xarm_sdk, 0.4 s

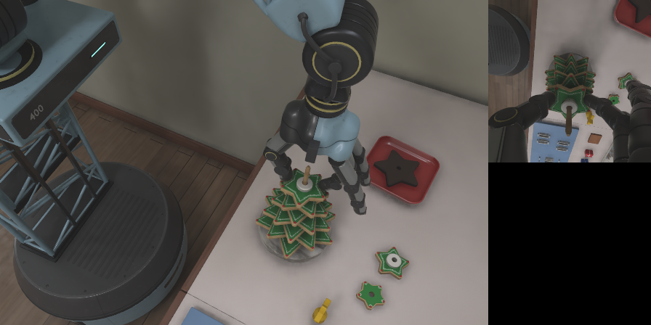R 699 12 186, -1 -4 -100, 100 9 -1, 45, tips 0 -35 176, 30 99 175, 0 33 178, -30 99 175. Camera 746 -380 759, -23 54 -81, 92 39 0
arm.set_servo_cartesian([699.0, 11.7, 185.8, -179.3, 2.2, 95.0])
arm.set_gripper_position(252)
arm.move_thumb(0.0, -35.3, 176.0)
arm.move_index(30.3, 99.0, 175.2)
arm.move_middle(0.0, 33.2, 177.7)
arm.move_ring(-30.3, 99.1, 175.1)

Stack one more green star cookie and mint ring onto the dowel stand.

arm.set_servo_cartesian([698.8, 11.7, 181.9, -179.3, 2.2, 95.0])
arm.set_gripper_position(169)
arm.move_thumb(0.0, -31.8, 175.5)
arm.move_index(30.3, 98.8, 175.2)
arm.move_middle(0.0, 29.2, 177.2)
arm.move_ring(-30.3, 98.9, 175.2)
